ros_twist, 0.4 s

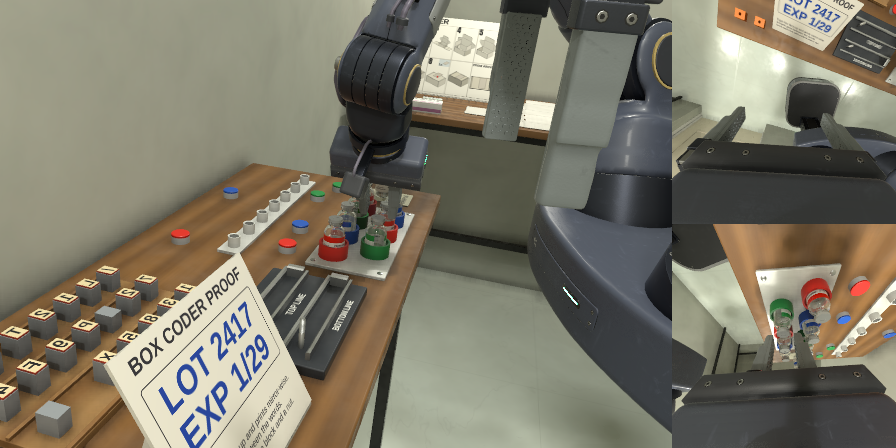R 373 -135 81, -11 -53 -84, 98 -21 1, 28. L 329 293 282, 0 0 -100, 0 -100 0, 110. Camera 425 597 353, 0 -92 -38, -100 -4 9

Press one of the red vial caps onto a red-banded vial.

right_twist: {linear: {x: 0.026, y: -0.002, z: 0.035}, angular: {x: 0.09, y: -0.13, z: -0.37}}
right_gripper: {position: 0.028}
left_twist: {linear: {x: 0.000, y: 0.000, z: 0.000}, angular: {x: 0.00, y: 0.00, z: 0.00}}
left_gripper: {position: 0.110}
